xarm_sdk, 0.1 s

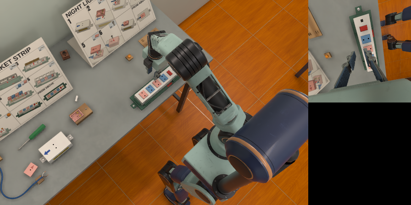R 469 -39 86, 0 0 -100, -100 1 0, 32. Base. Camera 26 489 1467, 23 -29 -93, -69 -72 6
arm.set_servo_cartesian([468.6, -39.4, 86.3, 180.0, 0.2, -90.6])
arm.set_gripper_position(197)
base.move(0.0, 0.0, 0.0)

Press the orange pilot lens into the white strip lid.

arm.set_servo_cartesian([511.6, -40.7, 84.3, 180.0, 0.2, -90.5])
arm.set_gripper_position(198)
base.move(0.1, 0.0, 0.0)
